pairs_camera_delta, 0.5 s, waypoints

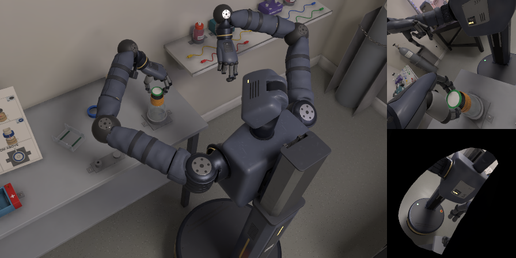R 134 -218 1461, -8 62 78, 26 77 -58, 44, tips 15 18 125, 23 76 125, 6 76 125, -10 40 66, -21 39 60. L -144 -154 1493, -8 62 78, -99 3 -12, 41, tips 15 -18 124, 23 -74 125, 6 -74 125, -10 -42 58, -21 -40 53. Base. Camera 2063, 8 -62 -78

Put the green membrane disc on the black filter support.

R: position x=+0 y=+0 z=+0 grip=-1 thumb thumb_x=+0 thumb_y=+1 thumb_z=-1 index index_x=+0 index_y=+0 index_z=+0 middle middle_x=+0 middle_y=+0 middle_z=+0 ring ring_x=+0 ring_y=+0 ring_z=+0 little little_x=+0 little_y=+0 little_z=-1 | L: position x=+0 y=+2 z=+2 rotation rx=+0.1 ry=+0.1 rz=+0.1 grip=-15 thumb thumb_x=+1 thumb_y=-7 thumb_z=+0 index index_x=+0 index_y=+3 index_z=+0 middle middle_x=+0 middle_y=+4 middle_z=-1 ring ring_x=+0 ring_y=+0 ring_z=+0 little little_x=+1 little_y=+0 little_z=+0 | base forward=+0 left=+0 turn_left=+0.0
